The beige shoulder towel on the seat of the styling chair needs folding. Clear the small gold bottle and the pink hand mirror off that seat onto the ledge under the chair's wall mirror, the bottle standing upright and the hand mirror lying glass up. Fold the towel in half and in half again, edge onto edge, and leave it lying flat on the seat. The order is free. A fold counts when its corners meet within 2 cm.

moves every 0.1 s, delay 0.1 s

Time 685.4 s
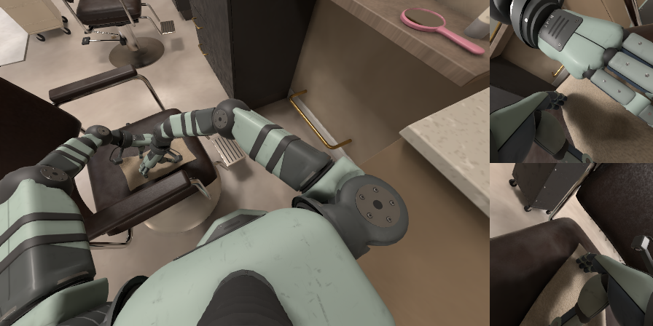C564 R415656321499600500414499448080t512477596i518602595m503602598r489602595e495574318 L404656345500600501414501448081t513523596i518398597m503398598r489398595e404575277

Rt501519507i499492503m500493502r500496502 Lt500496502i500501500m500501500r500504503
R502502499t501520507i499493503 L501501499t500492504i500504502m500503501r500506504
R501501499499500500500 L501500499t500485506i499508503m500505501
R501501499i500497502m500496502 L501499499t500480507i499510504m500507502
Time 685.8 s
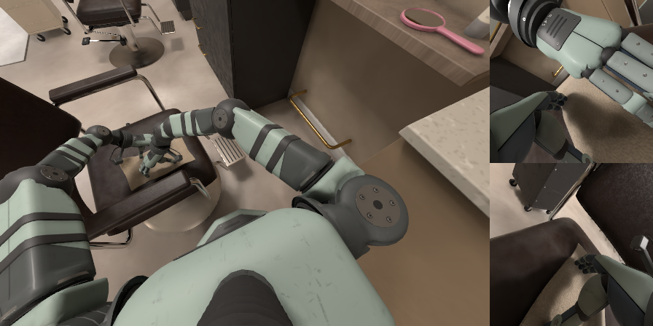C564 R415655322500600501415500448080t512484599i517595598m503598599r489598597e495573318 L404656345500600501414501448081t513521597i518400597m503399598r489403598e404575277

R502501499t501514505r500499501 L501499498
R502501499t501513504i500497501m500497501 L501499498t501486504i500506502
R501501498t501513504i500497502m500496502r500498502 Lt501489503i500504502m500502501
R501501498t500513503i500497502m500496502r500497502 L501500498t501490503i500504502m500502501r500501501
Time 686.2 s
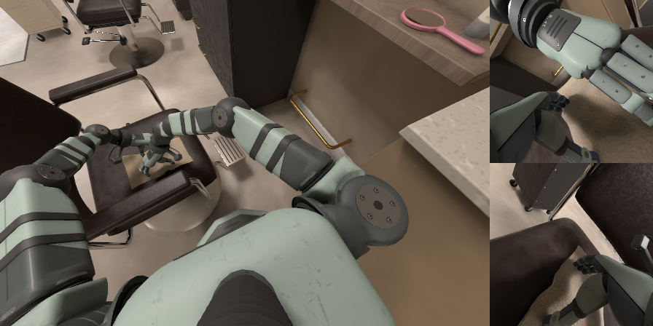C564 R415654322500600500414500448080t513491602i517593600m503595600r489597598e495572318 L404655345500600501414500448081t513508602i517409600m503405600r489404599e404574277

R501501498t500513502i500497502m500496502r500497502 Lt500490502i500504502m500502501r500502501
R502501499t501514502i500495502m500495502r500496502 L502501499t500489502i500505502m500503502r500504502
L502501499t500490501i500505502m500503502
R501502499t501510501i500496501m500496501r500497501 Lt500490502i500506503m500506503r500504502
